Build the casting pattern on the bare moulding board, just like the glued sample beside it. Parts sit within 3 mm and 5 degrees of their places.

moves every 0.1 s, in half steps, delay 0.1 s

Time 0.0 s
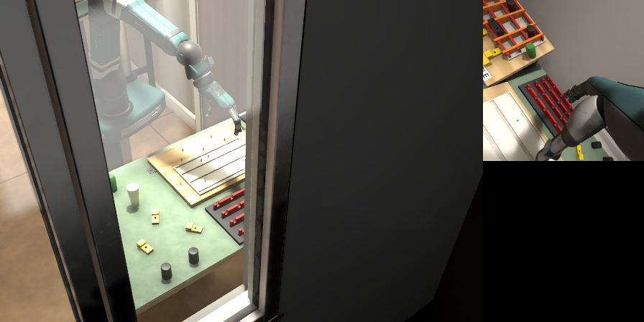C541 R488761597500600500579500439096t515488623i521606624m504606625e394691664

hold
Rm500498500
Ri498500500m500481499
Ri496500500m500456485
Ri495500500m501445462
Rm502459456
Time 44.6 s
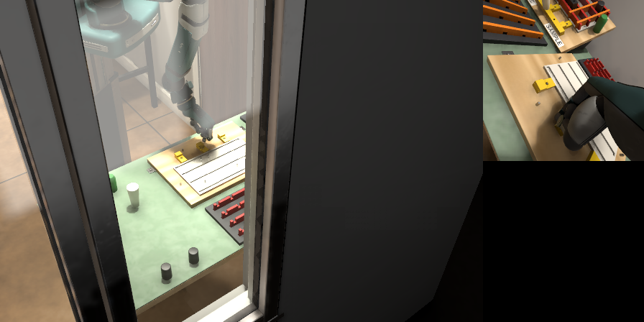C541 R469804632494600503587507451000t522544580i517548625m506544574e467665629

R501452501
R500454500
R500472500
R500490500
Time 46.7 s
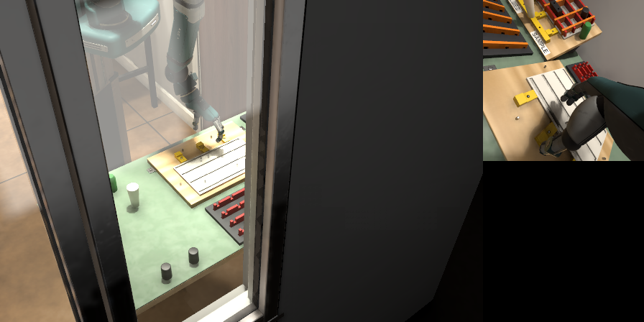C541 R474794625495600504584507446077t515501625i523592625m506595625e462652629

R559500401501518496500t500512500i500487500m500488500
R559500401501516496500t500512500i500488500m500488500
R559498401499516496500t500510500i500488500m500488500
R557498399500514494500t500509500i500488500m500488500
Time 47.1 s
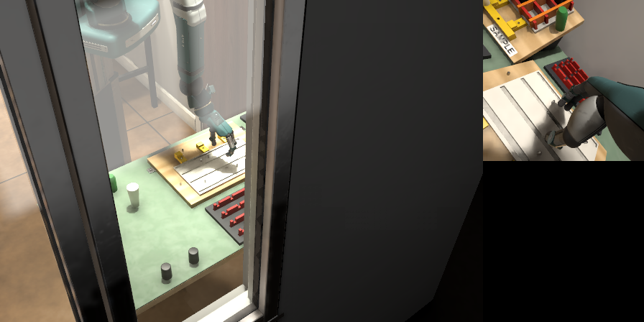C541 R489794602499600506576505435043t515518625i524574625m506577625e457653621

R557500399499514496500t500509500i500495500m500488500
R557500399499512496500t500509500i500495500m500495500
R557500402500512494500t500504500m500495500
R559498401500512494500t500500499i500499500m500499500
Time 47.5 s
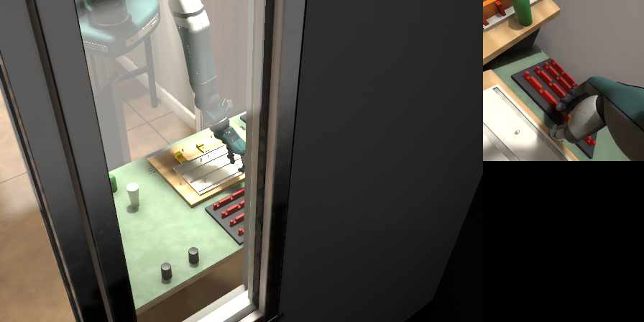C541 R500794584502600506570503429025t515526625i524567625m506567625e456656617

R559498401500510494500t500503499i500498500m500496500
R557500402499510496500t499500500i501500500m500499500
R557504402500510494500t500504499i500498499m500499499
R556508406500510494500m500499499
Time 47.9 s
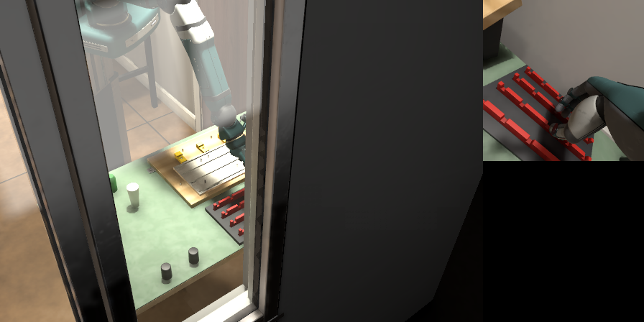C541 R515794561506600507563502423021t515528624i524565625m506564625e455669611

R545516423t500501500i500499500
R531524446497504497500t500501500i500499500m500499500
R514518472
R503508491499502499500
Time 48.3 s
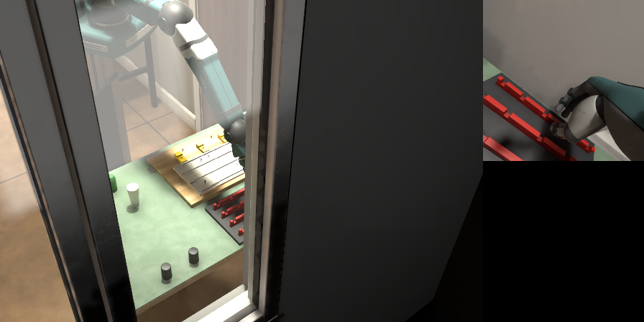C541 R523798549507599507561501420018t515530624i524564625m506563624e455680609

Rt500499501i500501501m500502501
hold
R501502499
R506514494
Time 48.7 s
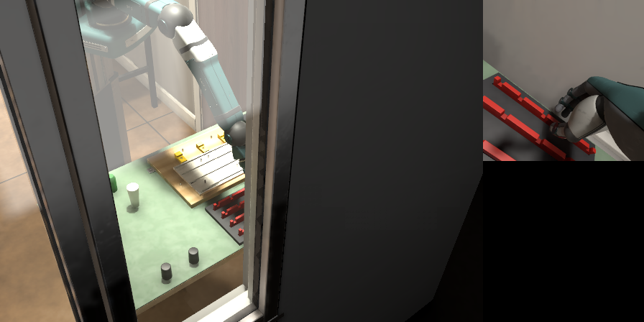C541 R523798548508599506560500420020t515529624i524564626m506565625e455683609

R508526489
R508534489
R506536494
R501530499
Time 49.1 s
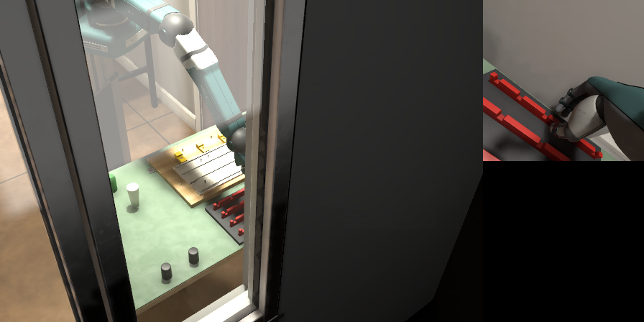C541 R524804546508599507560501420020t515529624i524564626m506565625e455689609

R500522500
hold
R500506500
hold
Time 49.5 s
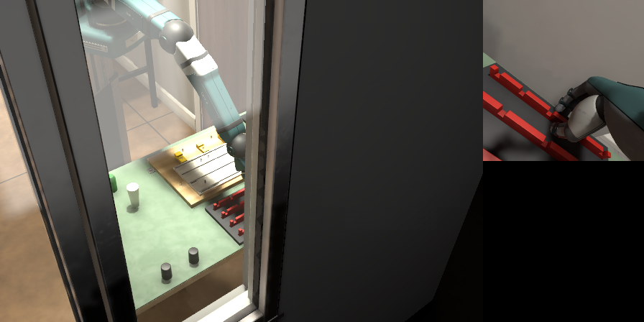C541 R524808546508599506560500420020t515529624i524564626m506565625e455695609

hold
R500498500t500506500i500494500m500495500
hold
Ri500493500m500495500
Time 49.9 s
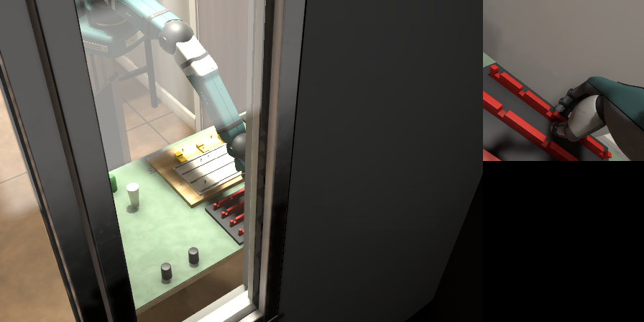C541 R524808546508599506560500420013t515533625i524560626m506561626e455695609

Rt500505500i500493500m500495500
Rt500505500i500493500m500495500
Rt500503500i500496500m500494500
Rt500500499i499499499m500494500
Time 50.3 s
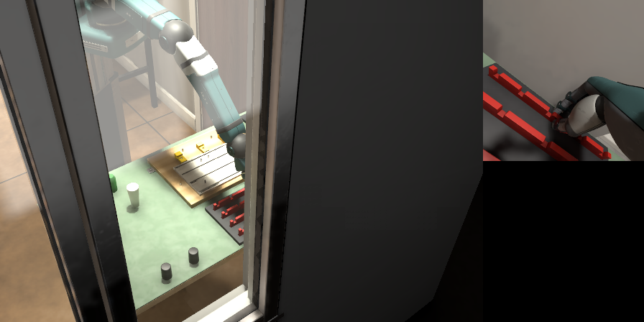C541 R524808546508599506560500420005t515536625i525555627m507556626e455695609

Rt500505498i499495498m500499499
R500498500t500510497i499493498m500498498
R499482501t501514496i499492498m499497497
R496462504t501514496m499496497
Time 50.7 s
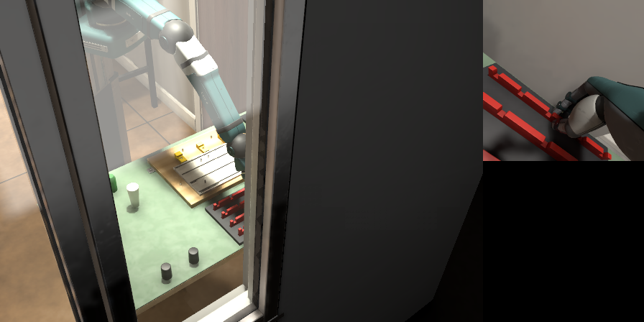C541 R524807546508599506560500420004t515536625i525555626m507555626e455695609

R486442520501500501500i497491497
R472434540506500503500m500496498
R457448561509500506500i498492497m500494498
R445472575510500507500
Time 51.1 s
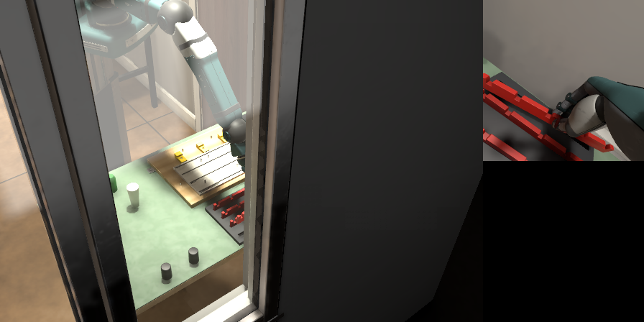C541 R520796552507599508560502420003t514537625i524554627m506556625e455679609

R440490584511500508500
R438496585511500508500
R438500585511500508500
R438500585511500508500
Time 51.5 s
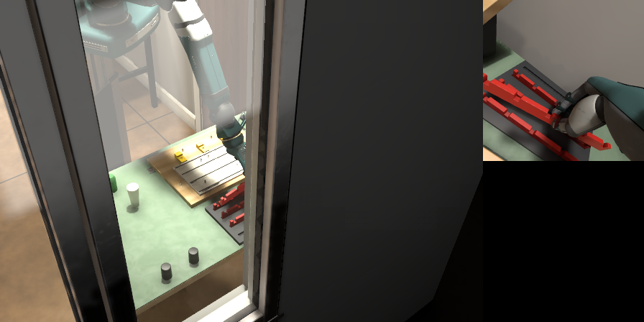C541 R507793569502599515560510420003t514537625i525553626m507556626e454663612

R440502587513500510500
R440504587513500510500
R440506587511500508500
R443512581510498510500
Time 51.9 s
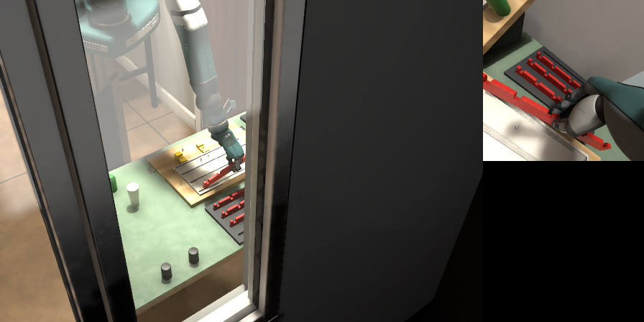C541 R493794587496597522559520421003t514537625i525553626m507556626e453655616

R461526557507498507500t503512496
R480536531504500504500
R492526514
R497510503501500501500
